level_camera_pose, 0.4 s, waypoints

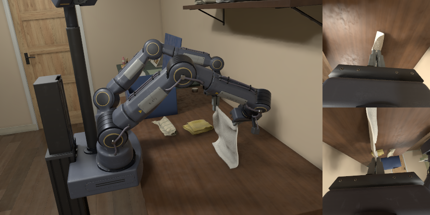R 283 496 1134, -21 67 72, -97 -8 -22, 3. L 233 505 1355, -5 99 -10, 97 7 22, 3. Base. Camera 711, -3 33 94, 100 8 0
R571624534479567572403492478003 L558626589495599490597507522003 B500500500

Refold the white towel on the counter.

R588644537490566574403509478001 L575646593510599493597492522000
